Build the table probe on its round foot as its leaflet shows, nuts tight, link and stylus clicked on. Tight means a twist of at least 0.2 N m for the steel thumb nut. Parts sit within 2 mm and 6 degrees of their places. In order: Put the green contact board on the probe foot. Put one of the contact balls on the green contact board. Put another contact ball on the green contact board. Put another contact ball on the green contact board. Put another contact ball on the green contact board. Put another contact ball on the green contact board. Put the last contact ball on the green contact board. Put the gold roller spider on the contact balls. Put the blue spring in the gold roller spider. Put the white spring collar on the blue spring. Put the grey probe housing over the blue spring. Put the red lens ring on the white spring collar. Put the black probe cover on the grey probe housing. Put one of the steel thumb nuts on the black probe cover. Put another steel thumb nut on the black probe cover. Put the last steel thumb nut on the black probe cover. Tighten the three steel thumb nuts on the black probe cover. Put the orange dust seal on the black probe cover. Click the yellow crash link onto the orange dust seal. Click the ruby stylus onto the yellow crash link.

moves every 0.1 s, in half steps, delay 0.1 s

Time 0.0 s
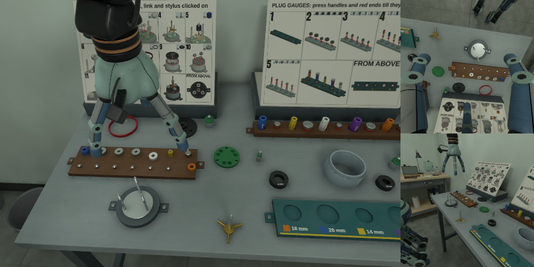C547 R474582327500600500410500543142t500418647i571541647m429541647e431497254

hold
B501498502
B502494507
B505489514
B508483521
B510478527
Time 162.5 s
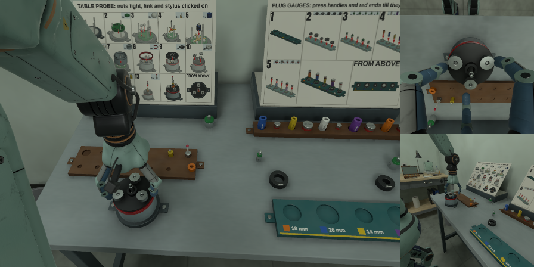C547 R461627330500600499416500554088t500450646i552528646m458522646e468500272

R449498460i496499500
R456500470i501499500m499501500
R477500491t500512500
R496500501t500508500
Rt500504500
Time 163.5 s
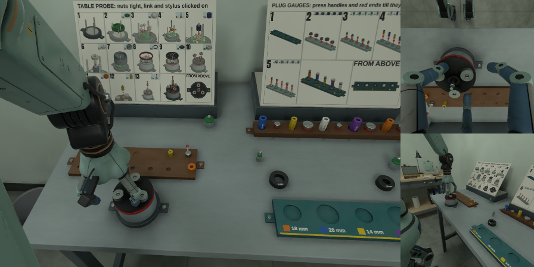C547 R453626324500600500416500554083t500452647i543525646m456525646e466499268

R559500481t500496500
R554502483t500497500m500496500
R524502504t500499500m505489501
R497500531m509489500
R488500557t500501500m505493500
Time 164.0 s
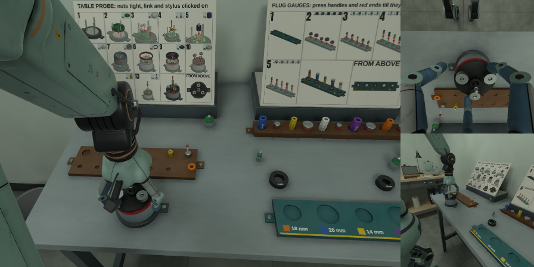C547 R464627322499600500416499554088t500448647i543525646m454528646e469498266

R488498557m501497500
R481498524i489502501m499501500
R472500486i485498501
R455502463i493499500m499502500
R458502460i498501500
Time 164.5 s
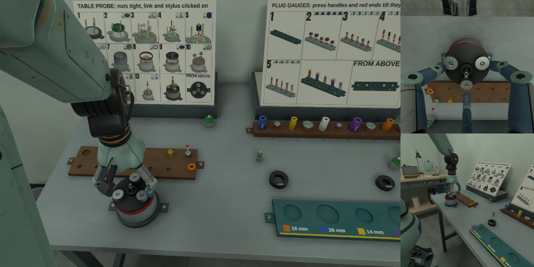C547 R459626329500600500416500554087t500446647i545524647m457524646e467500271

R490500473t500512500
R530500485t500512500
R557500480t500507500i501500500
R555500482t500503500m498497500
R528500503t500498500m501487501
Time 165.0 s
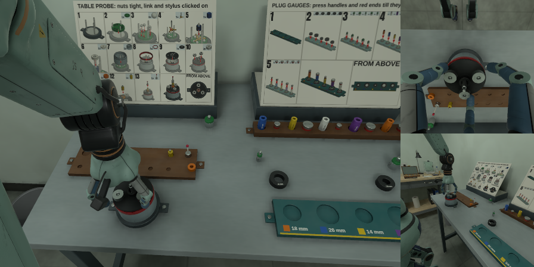C547 R460626322500600500415499553088t500452647i543525647m455537646e468498265

R503500531m508486501
R491500557t500497500m505494500
R488500557m502499500
R481498524i489504501
R470498487i482500501m499502500
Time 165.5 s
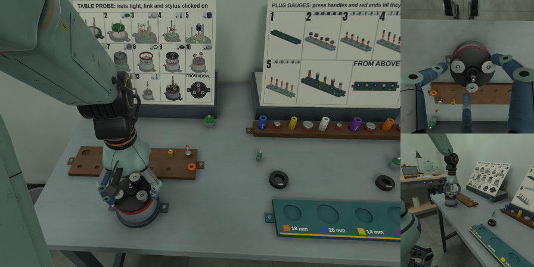C547 R462626329500600499415500553093t500450647i560524646m457523647e468500271

R456500464i486499500
R459502462i495500500
R489500477t500510500i500501500
R527502487t500511500i503500500
R555502482t500507500i503500500
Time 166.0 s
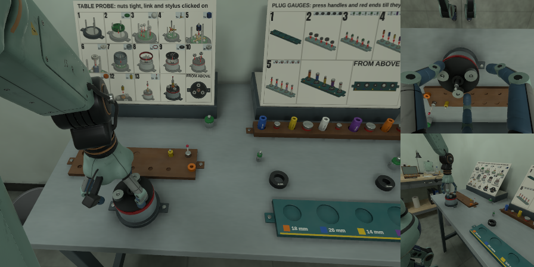C547 R455626323500600500416500554085t500447647i541525647m456525647e467498267

R554502483
R523502503t500499500m505491500
R496500533t500497500m508490500
R490500558m505494500
R490500555t500498500i496502500m502497500
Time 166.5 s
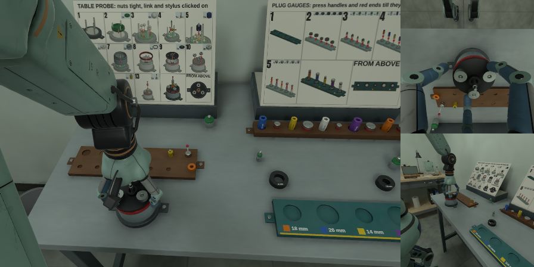C547 R463627324500600500416500554085t500452647i548522647m456526646e469499268

R484500521i488501500m499501500
R473500481i485498500
R456498462i490499500
R458498460i495501500
R490498476t500511500i501500500
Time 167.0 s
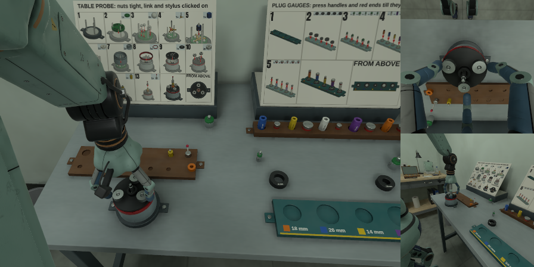C547 R457627327500600500416500553090t500440646i542525646m457524646e467499270

R530500487t500511500
R555500482t500507500i503500500
R551498483i502500500
R523498503t500499500m503488500
R498500530t500497500m508489500
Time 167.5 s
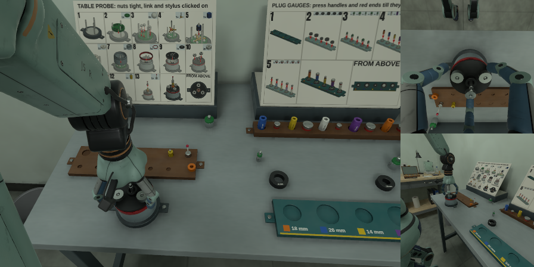C547 R463626322499600500416499554088t500453647i543525646m450534646e469498265

R490502558t500496500m506494500
R490502555m502498500
R482500521i488504501m500501501
R472500483i485498501m499502500
R455498463i494499500m499502500
